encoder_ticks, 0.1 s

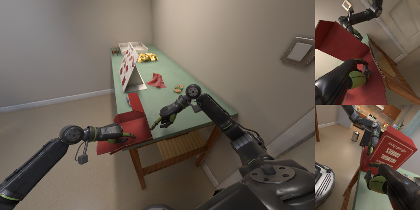R joints 29 46 -16 105 91 -91 -35, 411 -221 904, -14 14 -98, 33 94 8, 0, tips 33 78 95, 30 124 115, 5 41 64, -10 37 59, -22 37 54. L joints 49 32 -58 97 86 -55 -47, 460 5 855, 14 -26 -95, 1 96 -26, 0, tips 32 -78 94, 28 -110 121, 5 -40 64, -9 -37 58, -22 -37 55. Torso joints 393. Base. Camera 99 -34 1370, 69 -30 -66, -40 -92 0
2379,2571,1871,3238,3082,1016,1647,0,33,78,95,30,124,115,5,41,64,-10,37,59,-22,37,54,2603,2418,1392,3155,3029,1423,1508,0,32,-78,94,28,-110,121,5,-40,64,-9,-37,58,-22,-37,55,393,0,0,2048

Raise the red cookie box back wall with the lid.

2302,2592,1930,3253,3101,1068,1610,0,33,77,96,30,118,118,5,41,64,-10,37,59,-22,37,54,2606,2413,1382,3154,3013,1419,1519,0,32,-78,94,30,-107,122,5,-40,64,-9,-37,59,-21,-37,56,393,0,0,2048
